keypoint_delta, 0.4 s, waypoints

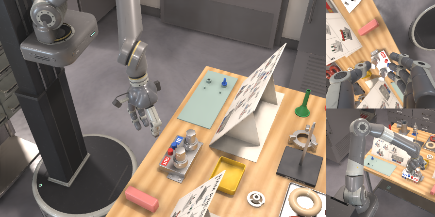R -83 980 908, 13 98 -18, -47 22 85, 47, tips 0 -38 175, 30 33 178, 0 33 178, -30 33 178. Camera 1206, -3 70 71, 100 4 0

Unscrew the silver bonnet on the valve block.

R599514509478520539461491543t500500501i500503500m500503500r500503500
